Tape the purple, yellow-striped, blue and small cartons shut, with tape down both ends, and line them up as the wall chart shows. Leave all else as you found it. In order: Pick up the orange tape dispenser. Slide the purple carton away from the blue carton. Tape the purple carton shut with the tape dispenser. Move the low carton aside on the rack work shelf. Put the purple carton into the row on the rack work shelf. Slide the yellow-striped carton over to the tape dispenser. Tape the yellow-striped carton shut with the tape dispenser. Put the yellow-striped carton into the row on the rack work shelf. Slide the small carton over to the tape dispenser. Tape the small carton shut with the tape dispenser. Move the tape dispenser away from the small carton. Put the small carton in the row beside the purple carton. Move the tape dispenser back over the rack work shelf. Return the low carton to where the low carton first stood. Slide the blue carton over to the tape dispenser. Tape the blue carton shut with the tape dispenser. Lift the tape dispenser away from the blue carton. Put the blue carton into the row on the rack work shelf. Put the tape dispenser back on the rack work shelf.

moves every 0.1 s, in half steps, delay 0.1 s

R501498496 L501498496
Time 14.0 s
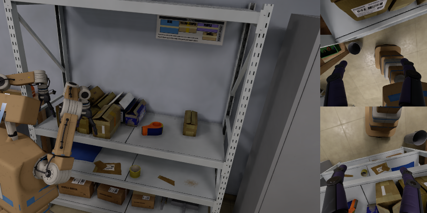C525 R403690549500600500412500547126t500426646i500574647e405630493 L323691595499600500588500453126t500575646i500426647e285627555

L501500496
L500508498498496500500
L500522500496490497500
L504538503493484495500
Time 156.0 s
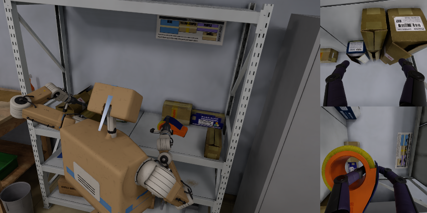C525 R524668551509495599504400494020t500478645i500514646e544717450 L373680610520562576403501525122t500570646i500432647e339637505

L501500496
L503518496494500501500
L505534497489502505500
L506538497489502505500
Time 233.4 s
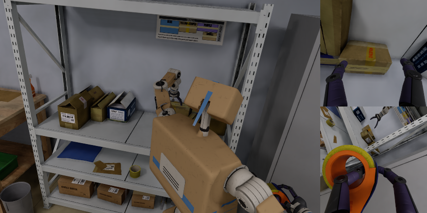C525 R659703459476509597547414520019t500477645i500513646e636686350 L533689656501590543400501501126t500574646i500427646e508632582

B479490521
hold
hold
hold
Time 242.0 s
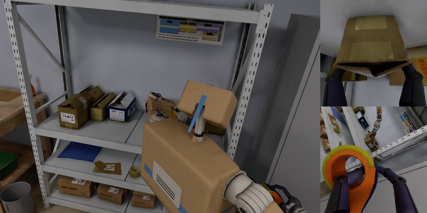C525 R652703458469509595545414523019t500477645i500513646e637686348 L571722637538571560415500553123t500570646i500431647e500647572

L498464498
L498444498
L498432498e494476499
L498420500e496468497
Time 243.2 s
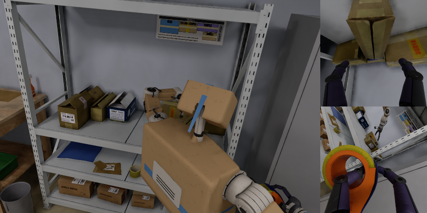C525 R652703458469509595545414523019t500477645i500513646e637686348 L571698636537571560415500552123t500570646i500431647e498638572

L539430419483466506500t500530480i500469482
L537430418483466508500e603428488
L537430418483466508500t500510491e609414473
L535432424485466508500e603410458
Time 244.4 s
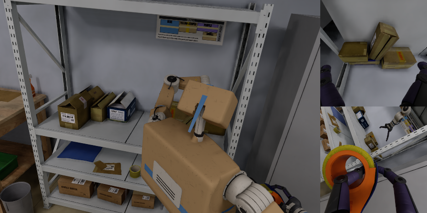C525 R653703458469509595545414523019t500477645i500513646e637686348 L583677612511583555402501518126t500602626i500397628e525616565

B495508500
B492513500
B488518500
B485523500
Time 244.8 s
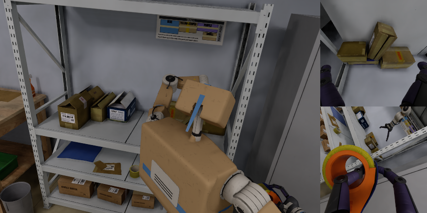C525 R649703459469509595545414523019t500477645i500513646e633686349 L580677613511583555402501518126t500602626i500397628e521616567

B483527500
B481531500
B478535500
B475538500
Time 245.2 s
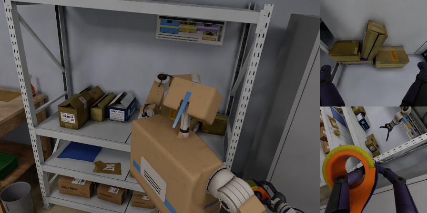C525 R637703464469509595545414523019t500477645i500513646e621686355 L568677619511583555402501518126t500602626i500397628e509616572

B473541499
B471544499
B470547500
B468551500
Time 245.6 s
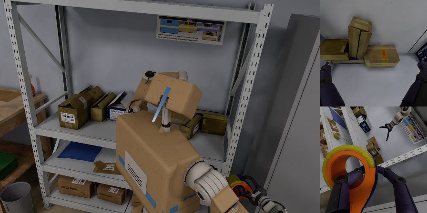C525 R618703473469509595545414523019t500477645i500513646e602686363 L549677627511583555402501518126t500602626i500397628e490616581

B467551500
B465554500
B465555500
B465555499
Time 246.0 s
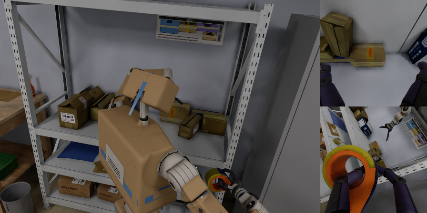C525 R590703485469509595545414523019t500477645i500513646e571686376 L521677639511583555402501518126t500602626i500397628e459616594

B464555499
B463556500
B465555500
B465555500
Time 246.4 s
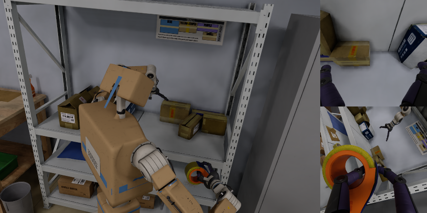C525 R568703495469509595545414523019t500477645i500513646e551686385 L499677649511583555402501518126t500602626i500397628e440616603

B465555500
B467551500
B467551499
B469548499
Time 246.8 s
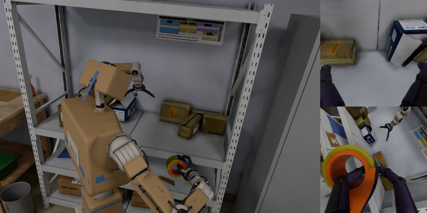C525 R542703506469509595545414523019t500477645i500513646e526686396 L474677661511583555402501518126t500602626i500397628e415616614

B471545500
B474541500
B475540500
B476537500
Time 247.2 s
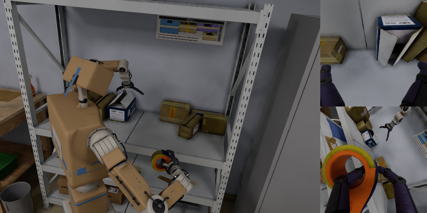C525 R519703517470509595545414523019t500477645i500513646e501686408 L451677671511583555402501518126t500602626i500397628e390616626

B479532500
B482528499
B485523499
B488519500
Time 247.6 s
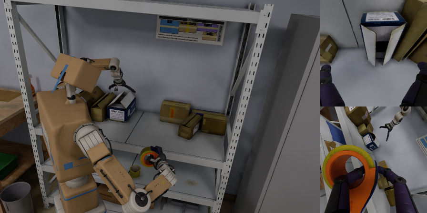C525 R504703523470509595545414523019t500477645i500513646e487686414 L436677678512583555402501519126t500602626i500397628e377616632

B491515500
B494510500
B496506500
hold
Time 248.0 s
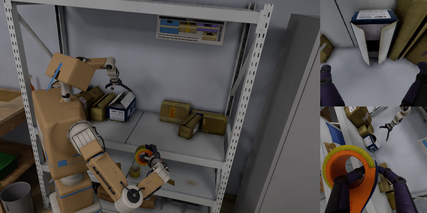C525 R499703526470509595545414523019t500477645i500513646e483686416 L431677680511583555402501519126t500602626i500398628e372616634

hold
hold
hold
hold
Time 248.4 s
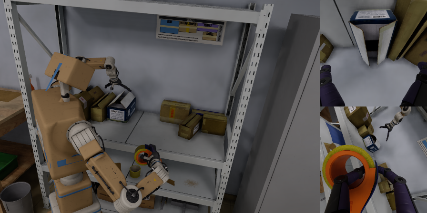C525 R498703526470509595546414523019t500477645i500513646e482686416 L430677680511583555402501519126t500602626i500397628e371616634

hold
L496500499
L494518499494500501500
L492538501490500503500e508506501
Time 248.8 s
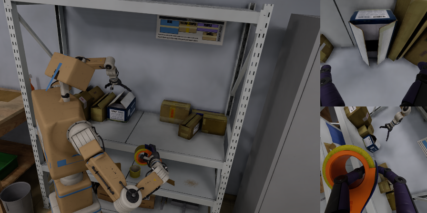C525 R498703526470509595545414523019t500477645i500513646e482686416 L430677681511583555402501519126t500602626i500397628e371616634

L490544503490500503500e508506501
L490536501490500503500e508512503
L492526499492500501500
L494514499496500501500
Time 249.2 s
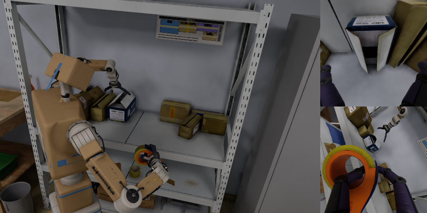C525 R498703526470509595545414523019t500477645i500513646e482686416 L429686681509587549402500518126t500602626i500398628e372618635

L496504499
hold
hold
L505540507498500488500
